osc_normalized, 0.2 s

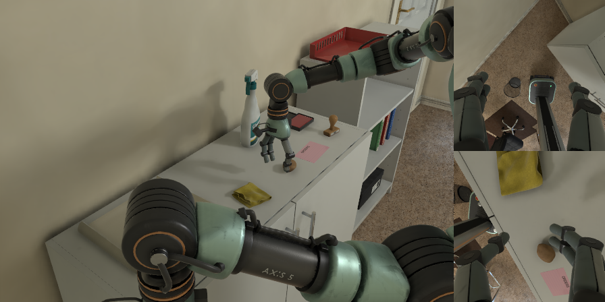R 364 -509 74, -3 11 -99, 44 -89 -11, 65, tips 0 -42 146, 12 41 146, -12 40 146. L 656 236 267, 0 0 -100, 0 -100 0, 126, tips 0 75 145, 12 -74 147, -12 -74 147. Camera 624 555 778, -8 -85 -52, -99 10 0

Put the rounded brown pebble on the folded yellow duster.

[-0.095, -0.116, -0.020, 0.052, -0.003, 0.223, -0.04, 0.000, 0.000, 0.000, 0.000, 0.000, 0.000, 0.000, 0.000, 0.000, 0.000, 0.000, 0.000, 0.000, 0.000, 0.000, -1.00, 0.000, 0.000, 0.000, 0.000, 0.000, 0.000, 0.000, 0.000, 0.000]
